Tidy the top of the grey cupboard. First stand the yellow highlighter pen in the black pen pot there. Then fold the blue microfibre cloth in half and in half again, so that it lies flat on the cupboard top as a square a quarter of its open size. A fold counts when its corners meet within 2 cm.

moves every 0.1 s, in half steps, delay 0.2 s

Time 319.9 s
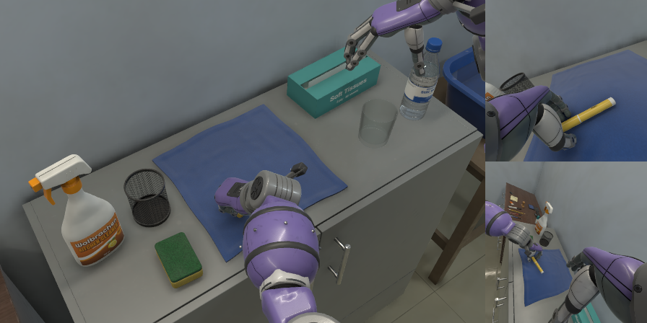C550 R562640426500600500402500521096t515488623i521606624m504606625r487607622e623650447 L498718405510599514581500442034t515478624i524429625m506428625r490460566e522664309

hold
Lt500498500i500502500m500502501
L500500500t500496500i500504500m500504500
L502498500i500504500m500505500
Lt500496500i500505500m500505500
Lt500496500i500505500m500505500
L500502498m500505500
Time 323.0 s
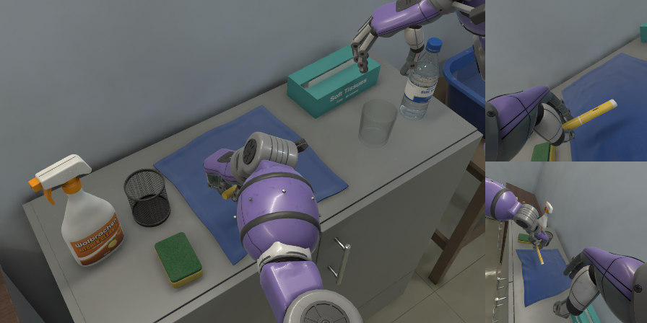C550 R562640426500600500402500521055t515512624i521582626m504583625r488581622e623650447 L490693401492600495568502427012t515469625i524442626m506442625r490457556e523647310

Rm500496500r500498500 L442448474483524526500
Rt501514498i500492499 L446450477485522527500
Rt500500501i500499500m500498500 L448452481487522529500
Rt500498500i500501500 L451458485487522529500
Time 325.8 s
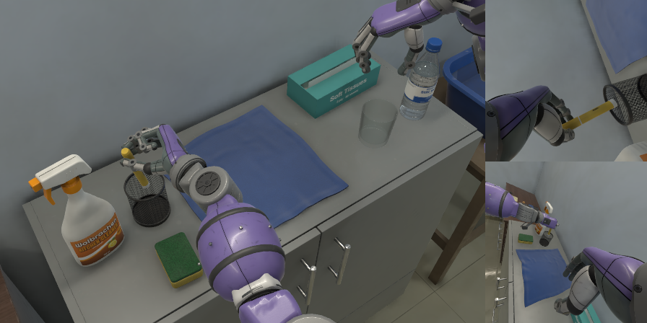C550 R561640426500600500402500521045t515517624i521577625m504577625r488578622e623650447 L448675405406529516488515402012t515469625i524442626m506442625r490457556e521661306

L504564502
L504558502
L504544500
L504534500
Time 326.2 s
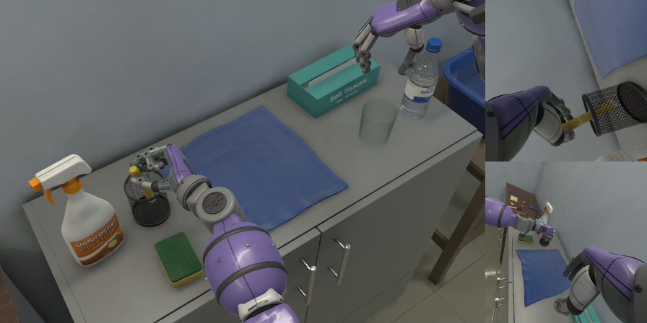C550 R561640426500600500402500521045t515517624i521577625m504577625r488578622e623650447 L449689405406529516488515402012t515469625i524442626m506442625r490457556e523671307

L502518500
hold
hold
hold
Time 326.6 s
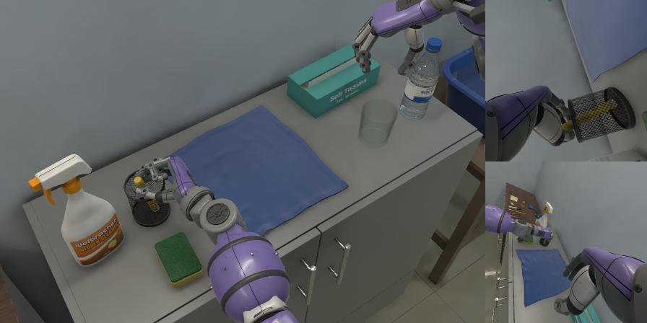C550 R561640426500600500402500521045t515517624i521577625m504577625r488578622e623650447 L449694406406529516488515402012t515469625i524442626m506442625r490457556e524675308

Lt501493498i499504499m500503499
Lt501500500i500501500m500501500
Lt500501500i500499500m500499500
Lt500501500i500498500m500498500
Lt500501500i500497500m500497500
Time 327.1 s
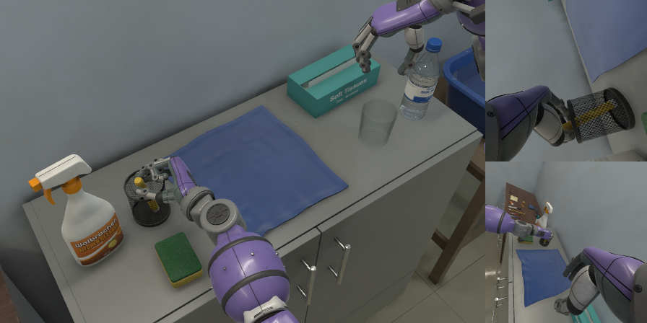C550 R561640426500600500402500521045t515517624i521577625m504577625r488578622e623650447 L449694406406529516488515402014t515471625i524441626m506441625r490457556e524674308

Lt500502500i500497500m500497500
Lt500506500i500492500m500492500r500501504
Lt500504500r500501505
L500502500r500501506
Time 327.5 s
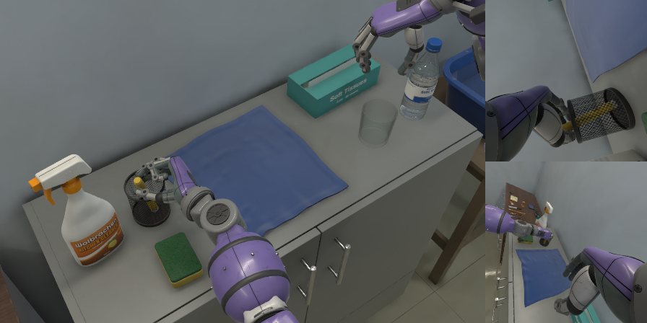C550 R562640426500600500402500521045t515517624i521577625m504577625r488578622e623650447 L449694406406529516488515402021t515473625i524437626m506437625r490457556e524674308

Lr500501505
Lr500501505
Lr500501504
hold
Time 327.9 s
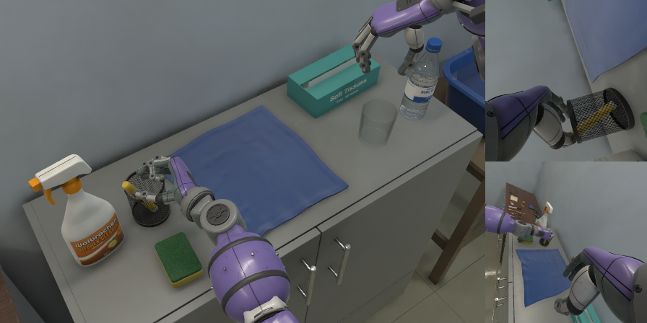C550 R561640426500600500402500521045t515517624i521577625m504577625r488578622e623650447 L449695406406529516488515402029t515475625i524431626m506432625r490459564e524675308

hold
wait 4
L504492500
L510480499
L515466495e486476483
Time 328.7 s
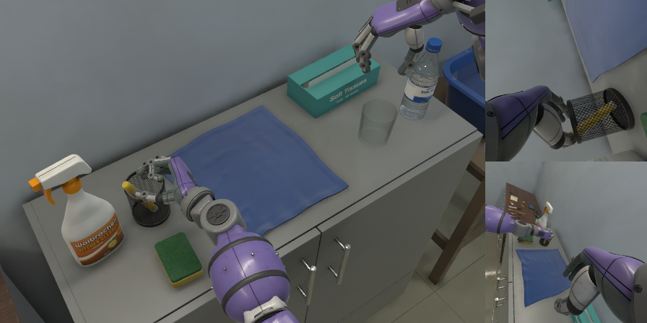C550 R561640426500600500402500521045t515517624i521577625m504577625r488578622e623650447 L450694406406529516488515402029t515475625i524431626m506432625r490460566e524674308

L518454496e484470480
L518442496e484462480
L520432498e486456483
L518428496e487452487
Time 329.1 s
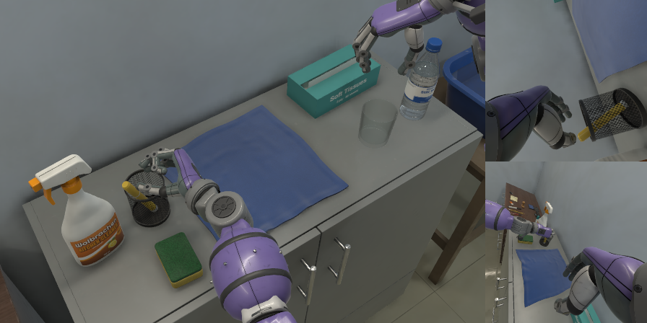C550 R561640426500600500402500521045t515517624i521577625m504577625r488578622e623650447 L453685405406529516488515402029t515475625i524431626m506431625r490460566e521669304

L516430498e491454489
L508452497e495468493
L504474498e496482498
Le498494500
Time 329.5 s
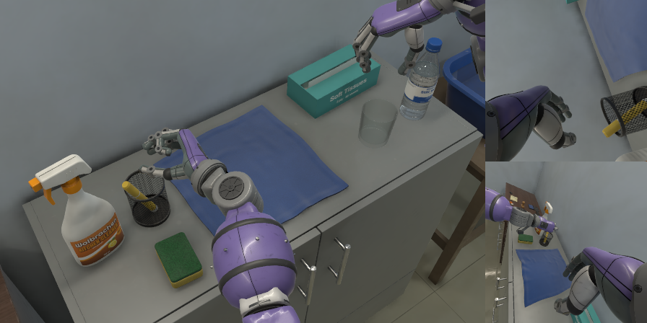C550 R562640426500600500402500521045t515517624i521577625m504577625r488578622e622651447 L456672404406529516488515402029t515475625i524431626m506431625r490460566e519660301

hold
hold
L513498491497510488500t500504500i500496500m500496500
L526496480494518477500t500508500i500491500m500491500
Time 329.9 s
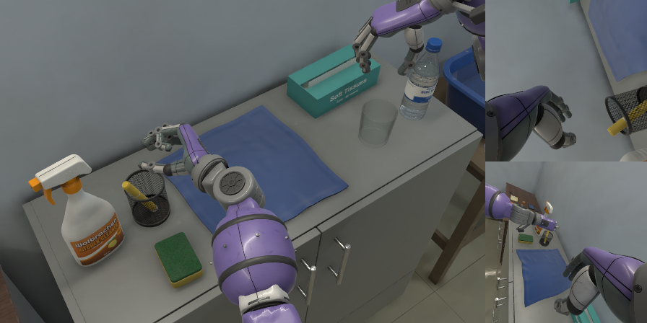C550 R562640426500600500402500521045t515517624i521577625m504577625r488578622e623650447 L456671404406529516488515402029t515475625i524431626m506431625r490460566e519659301

L531494473491524471500
L531498473487524469500
L531496475487524469500
L531496475487524469500e503436472
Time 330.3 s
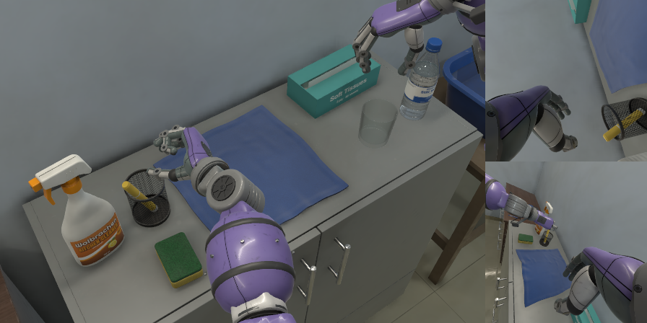C550 R562640426500600500402500521045t515517624i521577625m504577625r488578622e623650447 L463671400415546527476512404045t515483625i524423626m506423625r490460566e516649293

L531496475485524468500e500474478
L531494475483524470500
L532498477483524470500
L534496479483524472500
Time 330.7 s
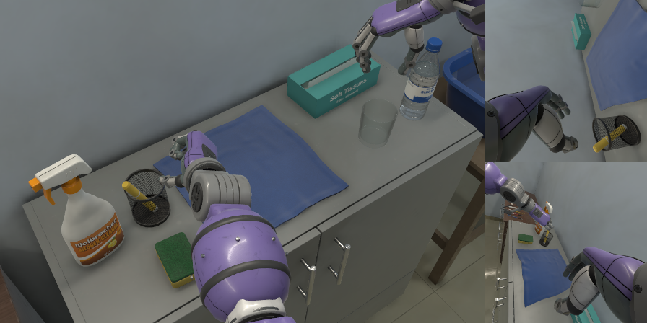C550 R561640426500600500402500521045t515517624i521577625m504577625r488578622e622651447 L470671396432565534463509408046t515483625i524422626m506423625r490460566e516642288

L532502477481524472500
L532506477481524472500
L532520477479524472500
L534532479476524474500
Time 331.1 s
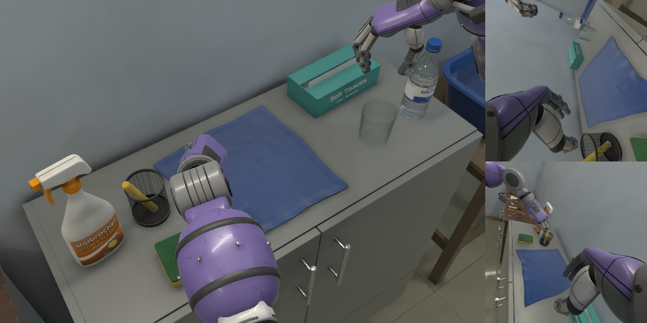C550 R562640426500600500402500521045t515517624i521577625m504577625r488578622e622651447 L477672391452581535449507414046t515483625i524422626m506423625r490460566e516644289

L532544481476522476500
L532558481476520478500
L530574479474520477500
L532586479474522477500e510526543
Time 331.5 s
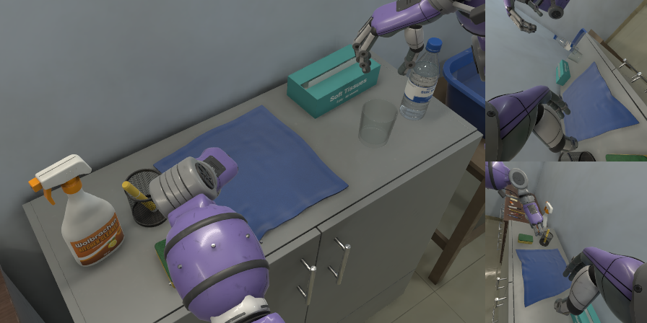C550 R562640426500600500402500521045t515517624i521577625m504577625r488578622e622651447 L485681387472592527437504423046t515483625i524422626m506423625r490460566e517647295

L530590483476520482500e512524543
L525586486477516486500e516528542
L521574488481512488500e516530540
L517558490487510491500e513526529
